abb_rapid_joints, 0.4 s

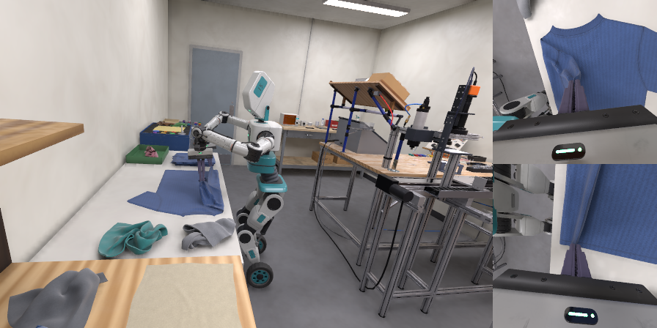R joints 103 18 -111 91 -65 80 -30, 411 -59 886, -21 -2 -98, 97 11 -22, 2. L joints 84 73 -71 92 91 -109 -64, 418 454 962, -10 -1 -99, 99 12 -10, 3. Torso joints 329. Base. Camera 287 1750 1455, -8 -95 -29, -99 5 9
T_ROB_R: MoveAbsJ [103.5,17.6,-110.5,90.7,-65.5,79.7,-30.4], vmax, fine, tool0;
T_ROB_R: g_MoveTo 2.4;
T_ROB_L: MoveAbsJ [84.1,72.6,-70.7,91.6,91.3,-108.9,-64.0], vmax, fine, tool0;
T_ROB_L: g_MoveTo 3.3;
Set_torso [329.3];
Set_base [0.0,0.0,0.0];

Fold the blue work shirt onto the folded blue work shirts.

T_ROB_R: MoveAbsJ [100.2,15.0,-110.7,83.0,-64.2,81.9,-35.2], vmax, fine, tool0;
T_ROB_R: g_MoveTo 0.0;
T_ROB_L: MoveAbsJ [81.1,66.3,-72.6,81.6,87.8,-105.5,-68.0], vmax, fine, tool0;
T_ROB_L: g_MoveTo 0.8;
